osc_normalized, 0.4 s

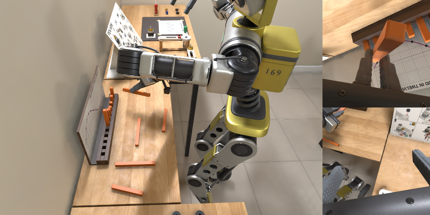R 335 -279 377, 41 41 -82, 71 -70 1, 110. L 449 51 117, 73 16 -67, 19 89 42, 13. Base. Camera 101 781 769, 21 -69 -69, -96 -29 0

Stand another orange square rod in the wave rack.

[0.000, 0.000, 0.000, 0.000, 0.000, 0.000, -1.00, -0.028, 0.155, 0.053, 0.285, 0.080, -0.301, 1.00, 0.000, 0.000, 0.000]
